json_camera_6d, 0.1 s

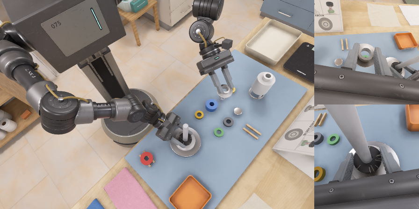R 121 145 784, 79 58 22, -49 80 -34, 54. L 239 -59 652, 42 90 10, -90 43 -9, 30. Base. Camera 840, -12 -45 -88
{"right": {"position": [0.121, 0.145, 0.784], "rotation": [0.369, -0.164, -0.915, -0.491, 0.801, -0.342], "gripper": 0.054}, "left": {"position": [0.239, -0.059, 0.652], "rotation": [0.125, 0.049, -0.991, -0.899, 0.429, -0.092], "gripper": 0.030}, "base": [0.000, 0.000, 0.000]}

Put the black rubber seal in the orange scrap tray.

{"right": {"position": [0.121, 0.146, 0.782], "rotation": [0.367, -0.164, -0.916, -0.493, 0.800, -0.341], "gripper": 0.051}, "left": {"position": [0.239, -0.059, 0.652], "rotation": [0.125, 0.049, -0.991, -0.899, 0.429, -0.092], "gripper": 0.027}, "base": [0.000, 0.000, 0.000]}
